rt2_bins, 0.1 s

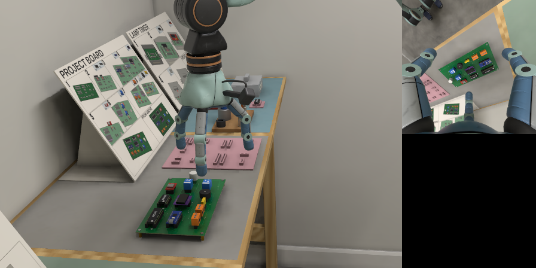R 484 205 998, 0 1 -100, 92 39 1, 132, tips 0 -73 147, 64 37 147, -64 37 147. Camera 397 1049 1354, 11 -93 -36, -99 -9 -8

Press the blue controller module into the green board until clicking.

0 128 129 129 128 128 128 5 128 128 128 128 128 128 128 128 128
